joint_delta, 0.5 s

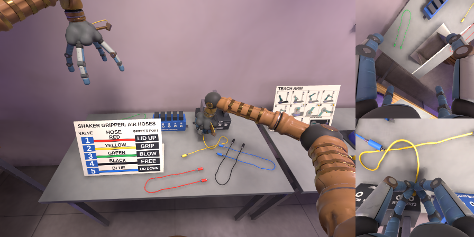R joints 44 72 -94 97 65 -81 2, 741 -187 60, 17 2 -99, 59 80 12, 8, tips 0 -13 173, 9 0 171, 4 15 174, -13 -4 173. L joints 46 107 -78 76 -76 105 -57, 766 336 477, 0 0 -100, 0 -100 0, 195, tips 0 110 179, 110 0 179, 0 -110 179, -110 0 179. Torso joints 329. Base. Camera 121 -2 778, 72 -3 -70, -4 -100 0

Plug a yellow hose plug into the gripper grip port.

R499497501494492500517492t500504498i494500496m496487492r511504493 B500500500
